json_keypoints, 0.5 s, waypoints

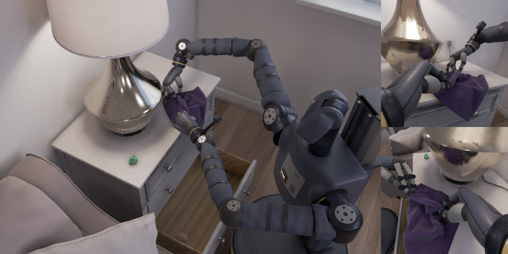R 379 -562 767, -18 50 -85, 98 20 -9, 0, tips 18 44 123, 26 53 126, 5 44 123, -6 98 123, -28 62 109. L 375 -433 785, -24 -76 -60, -67 58 -46, 0, tips 14 -42 126, 25 -48 125, 6 -52 128, -10 -43 56, -22 -42 51. Camera 692 661 2007, -19 -63 -75, -96 28 1
{"right": {"points": [400.1, -622.8, 868.4, 368.9, -564.4, 767.8, 388.4, -560.4, 766.0], "thumb": [18.4, 43.6, 123.2], "index": [25.7, 52.8, 126.5], "middle": [5.4, 44.4, 122.9], "ring": [-5.7, 98.4, 123.0], "little": [-27.5, 62.0, 109.4]}, "left": {"points": [404.4, -342.4, 857.4, 368.6, -427.7, 780.3, 382.0, -439.3, 789.6], "thumb": [13.9, -42.1, 125.5], "index": [25.4, -48.2, 125.1], "middle": [6.4, -51.8, 127.6], "ring": [-10.1, -42.7, 55.6], "little": [-21.9, -41.8, 50.9]}}

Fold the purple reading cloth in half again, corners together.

{"right": {"points": [392.1, -632.2, 856.1, 366.5, -565.8, 759.0, 386.1, -561.6, 758.8], "thumb": [19.6, 72.1, 107.7], "index": [17.9, 32.8, 117.6], "middle": [4.6, 33.7, 116.0], "ring": [-7.4, 94.8, 123.9], "little": [-27.4, 62.3, 109.4]}, "left": {"points": [403.9, -344.2, 858.4, 368.2, -428.8, 780.5, 381.5, -440.5, 789.7], "thumb": [19.8, -80.4, 106.3], "index": [17.7, -31.2, 116.4], "middle": [4.0, -30.0, 114.1], "ring": [-10.6, -42.1, 55.7], "little": [-21.3, -41.0, 51.3]}}
